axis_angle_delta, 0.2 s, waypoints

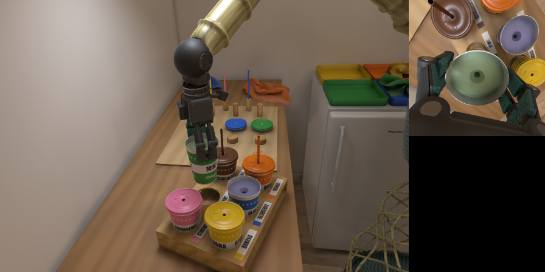R 742 208 1025, 0 0 -100, -47 88 0, 85. Camera 555 854 1438, 23 -84 -49, -97 -22 -8

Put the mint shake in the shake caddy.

position: 0.0 -0.1 -2.9; rotation: 0.69 -0.70 0.19 0.2; gripper: 7.9
